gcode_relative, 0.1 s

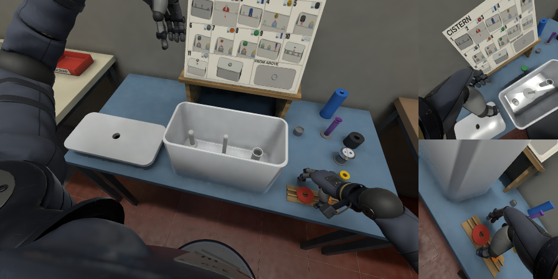R 451 -189 45, 0 0 -100, 79 61 0, 76, tips 15 2 124, 24 92 126, 6 93 125, -10 40 66, -21 39 60. L 505 295 427, -24 -23 -94, -96 -6 26, 65, tips 15 -7 124, 21 -87 125, 4 -86 125, -12 -87 122, -27 -88 110. Base. Head 24 55. Camera 116 29 661, 53 23 -82, 40 -92 0

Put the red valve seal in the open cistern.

T1 G91 G1 X0.2 Y-0.1 Z-5.7 A0.0 B0.0 C0.0 S76.3
T2 G91 G1 X0.0 Y0.0 Z0.0 A0.0 B0.0 C0.0 S64.9
